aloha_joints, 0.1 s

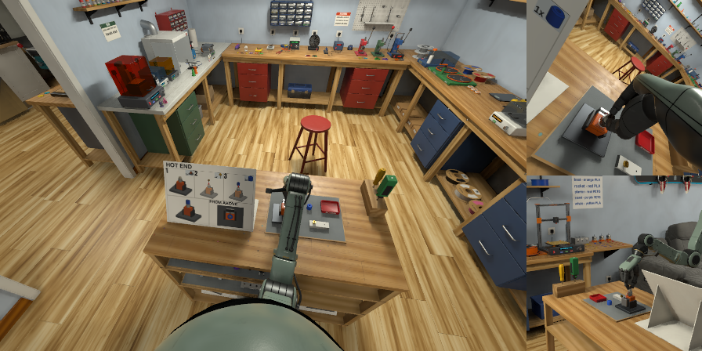R joints 24 21 98 4 -83 -7, 658 -222 138, -1 0 -100, 96 -28 -1, 2, tips 20 41 148, 22 70 149, 8 54 76, -13 50 68. Torso joints 722. Base. Camera 110 -15 865, 69 -12 -71, -17 -98 0
[0.423, 0.374, 1.714, 0.078, -1.452, -0.124, 0.01, 0.020, 0.041, 0.148, 0.022, 0.070, 0.149, 0.008, 0.054, 0.076, -0.013, 0.050, 0.068, 0.722, 0.000, 0.000, 0.000]

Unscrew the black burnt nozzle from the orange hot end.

[0.492, 0.416, 1.648, 0.300, -1.493, -0.446, 0.00, 0.021, 0.050, 0.145, 0.023, 0.059, 0.146, 0.008, 0.054, 0.076, -0.013, 0.052, 0.067, 0.723, 0.000, 0.000, 0.000]
